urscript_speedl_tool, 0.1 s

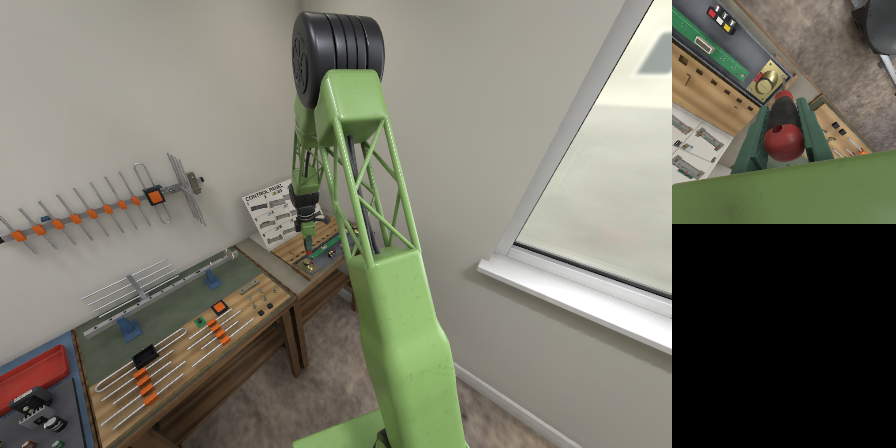R -114 597 711, 0 100 0, 31 0 -95, 32. Base. Camera 760, 0 56 83, 100 0 0

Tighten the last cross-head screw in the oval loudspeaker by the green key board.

speedl(in_tool([-0.004, -0.002, 0.000, -0.02, 0.03, -1.52]), a=5)
rq_move(254)
set_base([0.000, 0.000, 0.00])
